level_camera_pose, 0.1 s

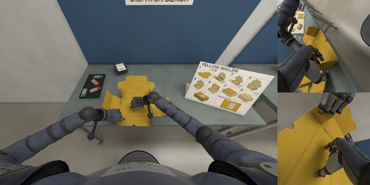R -18 632 358, 0 96 28, -100 -1 3, 58, tips 9 -4 124, 12 94 127, 6 45 63, -10 43 56, -22 42 51. L -147 598 253, -6 92 38, -100 -7 0, 11, tips 17 -27 107, 18 -63 108, 6 -43 74, -10 -40 66, -21 -39 60. Base. Head 0 52. Camera 646, 0 78 63, 100 0 0
R496658339500596528400499503058t500500500i500500500m500500500r500500500l500500500 L463649313494592538400493500011t500500500i500500500m500500500r500500500l500500500 B500500500 E500500

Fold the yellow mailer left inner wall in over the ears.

R497663340501597526400500503043t505510502i502495501l501499500 L463650314494593537400493500006t501496499i501505500m499500500
